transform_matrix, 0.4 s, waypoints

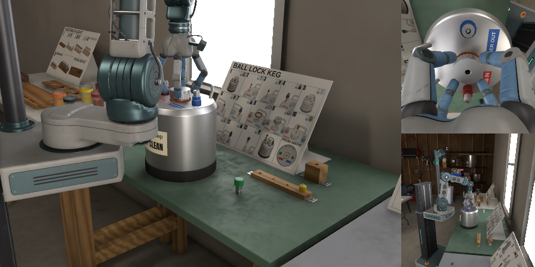R 384 124 249, 0 0 -100, -88 48 0, 65, tips 0 -42 157, 42 0 157, 0 42 157, -42 0 157. Base. Camera -64 -1020 554, 39 86 -34, 91 -41 1
matrix: -0.476 -0.879 -0.003 0.384 -0.879 0.476 0.000 0.124 0.001 0.003 -1.000 0.249; gripper: 0.065; thumb: 0.000 -0.042 0.157; index: 0.042 0.000 0.157; middle: 0.000 0.042 0.157; ring: -0.042 0.000 0.157
base: 0.000 0.000 0.000

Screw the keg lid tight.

matrix: 0.364 -0.931 -0.004 0.384 -0.931 -0.364 -0.002 0.124 0.001 0.004 -1.000 0.248; gripper: 0.061; thumb: 0.000 -0.038 0.157; index: 0.038 0.000 0.157; middle: 0.000 0.038 0.157; ring: -0.038 0.000 0.157
